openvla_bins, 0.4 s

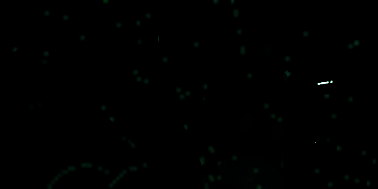R 2 -187 1292, 39 -48 79, 19 -79 -58, 0. Camera 2237, -1 -49 -87

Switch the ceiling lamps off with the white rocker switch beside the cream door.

121 134 125 128 128 128 93
